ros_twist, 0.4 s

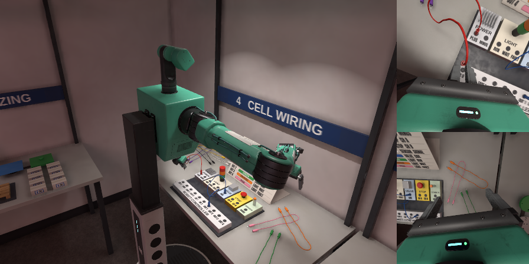R 434 -456 337, 34 8 -94, 22 -98 0, 110. L 235 206 154, 45 16 -88, 26 -96 -4, 12. Base. Camera -508 -1103 1089, 50 76 -42, 83 -55 -1

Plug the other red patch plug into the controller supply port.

right_twist: {linear: {x: 0.000, y: -0.002, z: -0.001}, angular: {x: 0.00, y: 0.00, z: 0.00}}
right_gripper: {position: 0.110}
left_twist: {linear: {x: -0.048, y: -0.032, z: -0.133}, angular: {x: -0.05, y: -0.08, z: 0.02}}
left_gripper: {position: 0.000}
cmd_vel: {linear: {x: 0.000, y: 0.000}, angular: {z: 0.000}}
